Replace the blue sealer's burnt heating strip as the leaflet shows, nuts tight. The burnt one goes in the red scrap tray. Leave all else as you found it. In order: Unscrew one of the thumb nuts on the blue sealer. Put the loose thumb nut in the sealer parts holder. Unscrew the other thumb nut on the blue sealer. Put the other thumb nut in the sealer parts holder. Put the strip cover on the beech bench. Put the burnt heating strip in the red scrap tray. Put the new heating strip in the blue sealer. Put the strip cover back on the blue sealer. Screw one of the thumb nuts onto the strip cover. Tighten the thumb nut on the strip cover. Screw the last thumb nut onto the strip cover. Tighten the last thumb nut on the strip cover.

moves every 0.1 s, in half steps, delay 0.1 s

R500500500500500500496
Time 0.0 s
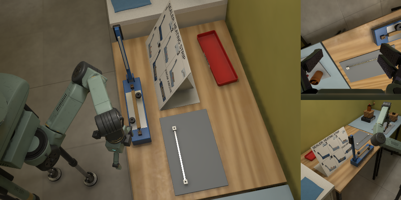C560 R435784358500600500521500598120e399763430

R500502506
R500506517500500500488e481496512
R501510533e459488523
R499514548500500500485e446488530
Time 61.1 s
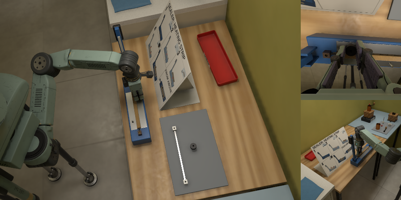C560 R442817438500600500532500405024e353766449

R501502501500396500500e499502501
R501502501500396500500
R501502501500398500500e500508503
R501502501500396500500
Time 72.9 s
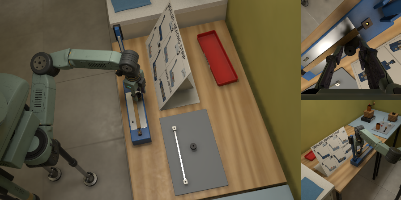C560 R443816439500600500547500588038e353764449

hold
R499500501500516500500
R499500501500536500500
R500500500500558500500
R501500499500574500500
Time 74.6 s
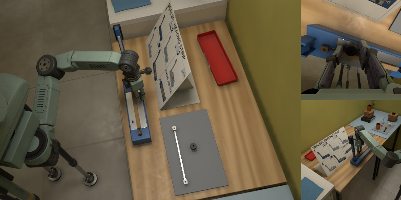C560 R442816439500600500538500408038e355775452

R499498501500602500500
R499500501500602500500e497498500
R500500500500602500500e496492499
R500500500500602500500
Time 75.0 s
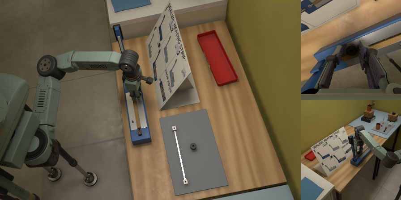C560 R442816439500600500466500406038e355774452

R500500500500602500500e500502500
R500500500500604500500e499494499
R499500499500602500500
R500500500500602500500e500500500
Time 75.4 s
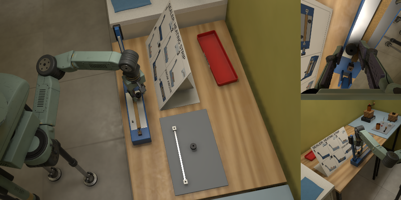C560 R442816439500600500411500455038e355774452

R501500499500602500500e497492497
R500498500500604500500
R500500500500604500500e501504501
R501502501500602500500e499494499
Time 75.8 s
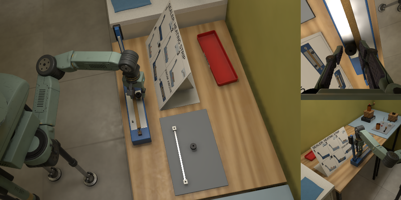C560 R442816439500600500404500529038e355774452

R500500500500604500500
R500500500500602500500
R500500500500596500500
R500500500500584500500
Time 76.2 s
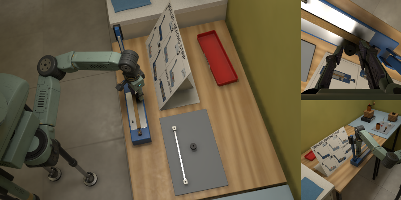C560 R442816439500600500449500586038e355776452

R500500500500564500500
R501502499500546500500
R500502500500526500500
R500500500
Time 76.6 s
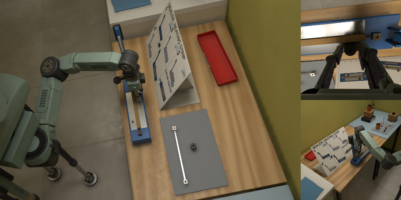C560 R443816439500600500497500600038e357780453

hold
R500500500500500500462
hold
hold
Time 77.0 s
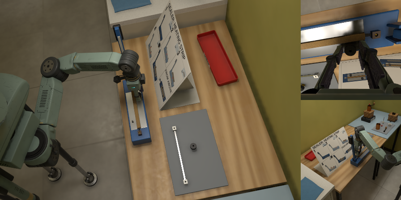C560 R443816439500600500501500600036e357780453

hold
hold
hold
hold
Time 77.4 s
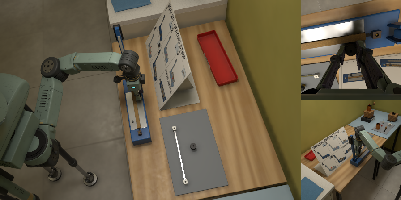C560 R442817439500600499501501600024e357780453

hold
hold
hold
R500496503e494484497
R500494503500496500500e493468493
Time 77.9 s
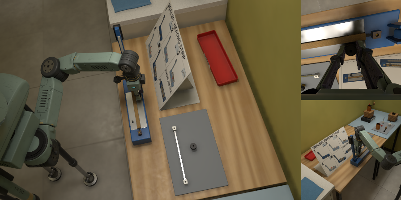C560 R442817439500600499501501600024e357780453

R500494503500482500500e490458490
R500494503500464500500
R500494503500442500500
R500494503501424501500
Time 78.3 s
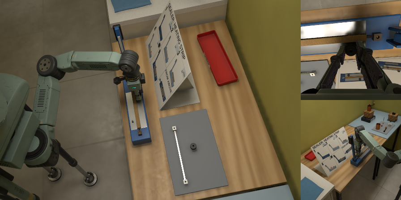C560 R442817439500600499488501599024e355774452

R500494503501410501500
R500494503500400500500
R500494503501398499500e496480493
R500494503500394500500
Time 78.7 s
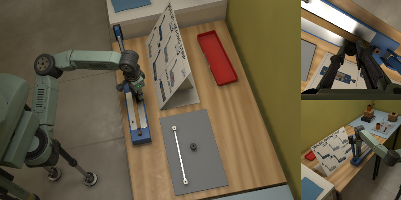C560 R442817439500600499433501575024e354770451

R500494503500394500500
R500494503501394501500e497476491
R500494503501396501500e501496499
R500494503501398501500e501504501
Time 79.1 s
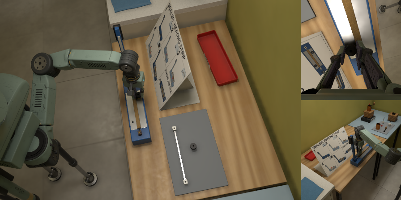C560 R442816439500600499400500508024e353766449

R500494503500396500500
R500494503500396500500e501496499
R500494503501394501500e501496499
R500494503501394501500e504504501
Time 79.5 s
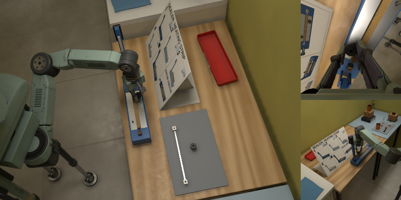C560 R442816439500600500421500438024e353766449

R500494503500396500500e503502500
R500494503500396500500
R500494503500394500500e501496499
R500496503500396500500e501500501
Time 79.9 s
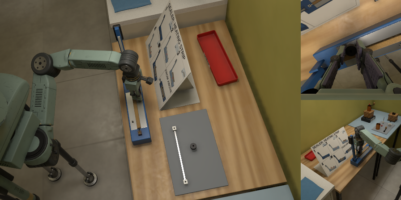C560 R442816439500600500485500401024e353765449

R501496501500396500500e503506503
R501496501500396500500e503502500
R501496501500394500500
R503496503501394499500e500500500
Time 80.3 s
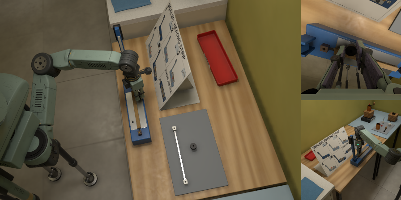C560 R442816438500600500556500417024e353766449

R503496503501394499500
R503496503500396500500e501504501
R501496504501396501500e504504501
R501496504501394501500
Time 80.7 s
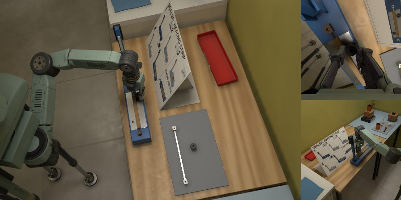C560 R442816438500600499598500478024e353766449

R501496504503396500500e501498499
R501496504503398500500e501502501
R500496503500402500500e503500500
R500496503500412500500e501504501
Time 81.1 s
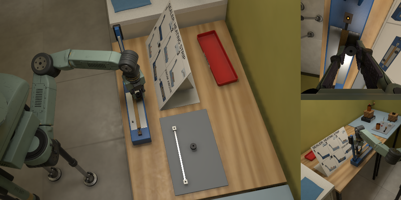C560 R442816439500600499587500550024e353766449

R500496503501432501500
R500496503501450501500
R500498503500472500500
hold
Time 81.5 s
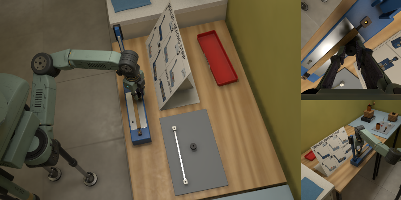C560 R442816439500600500551500586024e353766449

hold
R500500503500498500514
hold
R500502503
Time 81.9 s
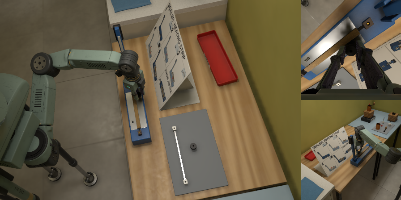C560 R442816439500600500547500588025e353765449

hold
hold
hold
hold
R500498500500518500500
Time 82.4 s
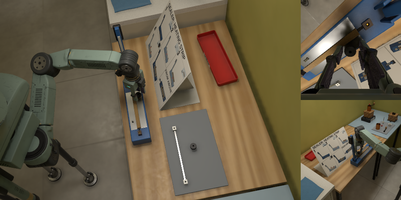C560 R442817439500600499547500588038e353765449

R500498500500536500500
R501500499500556500500e506522509
R501500499500574500500
R500500500500590500500
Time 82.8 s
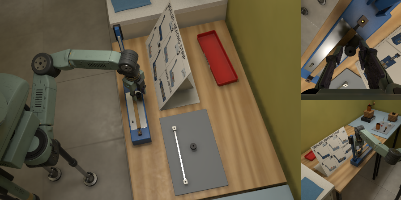C560 R443816439500600499566500575038e353768450

R500500500501596499500
R500502500501602499500
R500500500501604501500
R500500500501602501500e503500500
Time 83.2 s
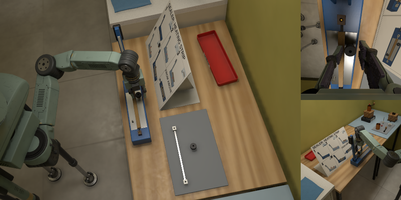C560 R443816439501600500599499515038e354773452

R500498500500604500500
R500498500500604500500e501506501
R500500500500604500500e499496499
R500502500500604500500
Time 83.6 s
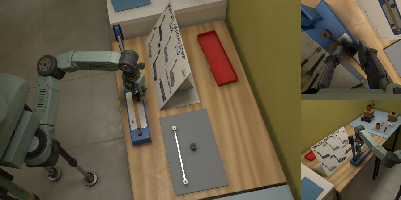C560 R442816439500600500582500443038e355775452

R500500500500604500500e500502500
R500500500500600500500e497490497
R500500500500602500500
R500500500500604500500e501506501
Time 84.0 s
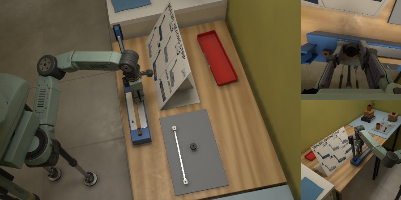C560 R442816439500600500521500402038e355774452

R500502500500604500500e499494499
R501500499500602500500
R499498499500604500500e501504501
R500500500500602500500e499496499
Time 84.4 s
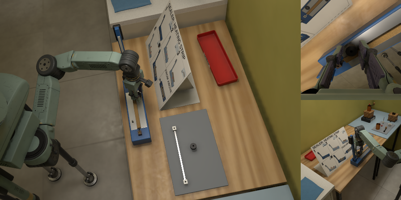C560 R442816439500600500448500414038e355774452

R500500500500602500500
R500500500500602500500e501504501
R501500501500602500500e497490497
R500500500500602500500
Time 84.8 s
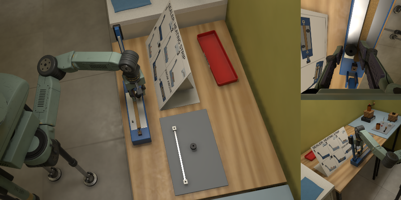C560 R442816439500600500404500473038e355775452

R499500499500602500500e501506501
R500500500500600500500e499494499
R500498500500602500500
R500498500500604500500e501504501
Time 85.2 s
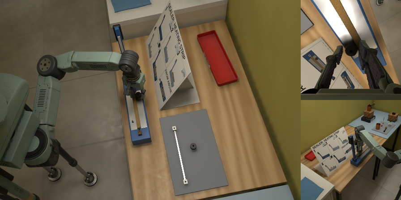C560 R442816439500600500411500545038e355774452

R501502501500602500500e497490497
R501500501500594500500
R499500501500582500500
R500500500500566500500
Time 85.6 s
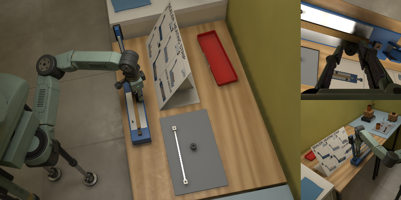C560 R443816439500600500464500593038e355774452

R500500500500548500500
R500500500500526500500
hold
hold
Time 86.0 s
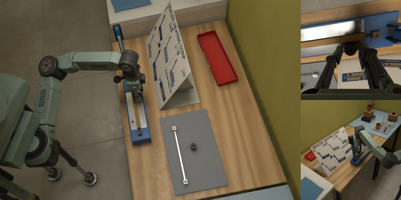C560 R443816439500600500500500600038e356777453

R500500500500500500462
hold
hold
hold
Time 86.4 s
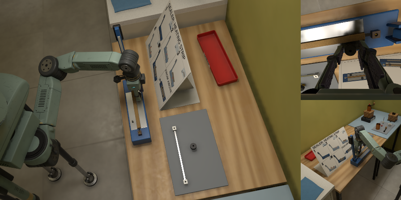C560 R443816439500600500501500600032e356777453

hold
hold
hold
hold
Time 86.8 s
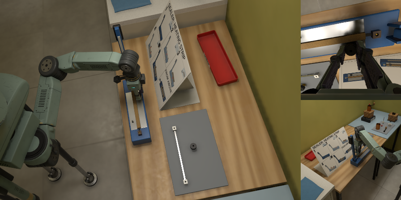C560 R443816439500600499501501600024e356777453

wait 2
R500496503
R500494503501496501500
R500492503501482501500
R499492501501464499500
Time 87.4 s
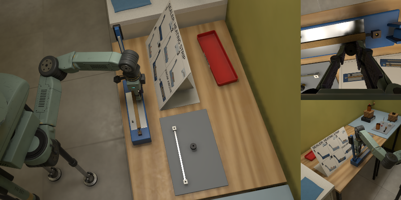C560 R443816439500600499500501600024e356777453

R499492501501444499500e492476494
R499492501500426500500e493472493
R499494501500410500500e494470491
R499494501501402501500
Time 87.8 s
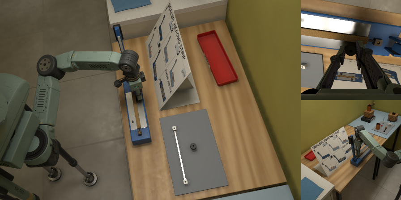C560 R443816439500600500463501593024e355774452

R499494501500398500500
R499494501500396500500
R500494500500396500500
R500494500500396500500e499488496
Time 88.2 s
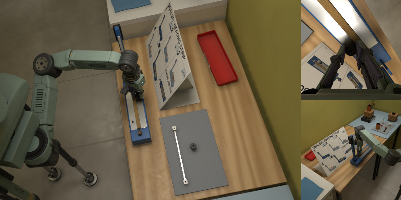C560 R442816439500600500410500544024e353768450

R500494500500398500500
R500494500500398500500e501498499
R500494500500398500500e503502500
R500494500500396500500e501498499
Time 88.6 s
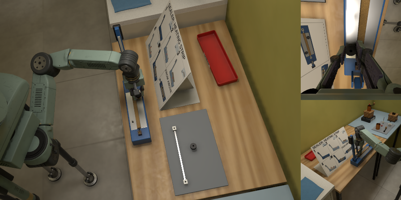C560 R442816439500600500404500471024e353766449

R501494501500396500500e504502501
R501494501500396500500
R503494500500398500500e501496499
R503494500499396499500e501500499
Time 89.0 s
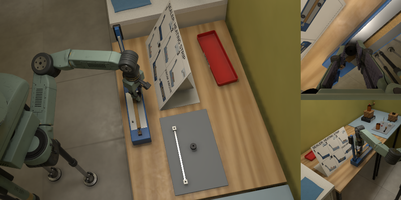C560 R442816439500600500450500414024e353766449

R503494500499398499500e501498499
R501494501499398499500e501504501
R501496501499396499500
R503496503500396500500e500500500
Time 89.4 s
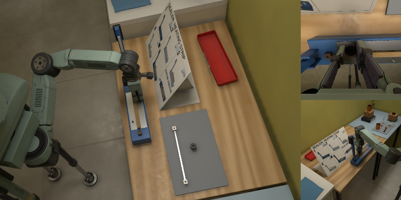C560 R442816438499600500522500403024e353766449

R503496503501396499500e501502501
R503496503501398499500e500500500
R503496503501398499500e499504501
R503496503501396499500
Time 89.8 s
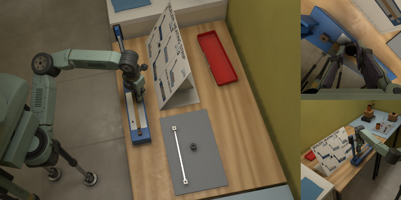C560 R442816438499600499583500444024e353766449

R503496503501398499500e499496499
R501496504501396499500e500500500
R503496503501398499500e500498500
R501496501503398500500e501502501
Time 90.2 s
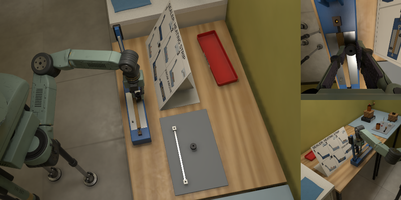C560 R442816438500600499599500516024e353766449

R501496501501406501500
R500494503500416500500e500488494
R501494504500432500500e501506501
R501494504500454500500e504512504
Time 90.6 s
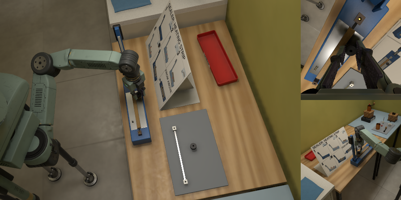C560 R443816438500600499565500576024e353765449

R500496503501474499500
hold
hold
hold
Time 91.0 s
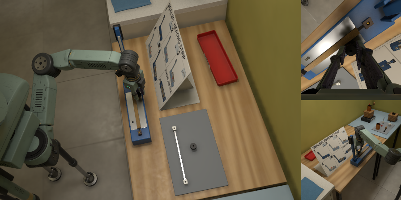C560 R443816439500600499547500588024e353767450

R500498503500500500514
hold
R500500503
hold
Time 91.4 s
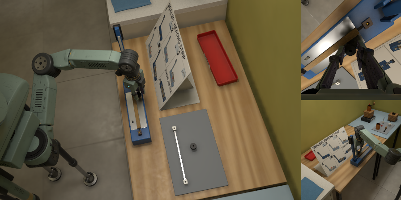C560 R443816439500600499547501589031e353767450

hold
hold
hold
R500500500501518501500
R499500499501536501500
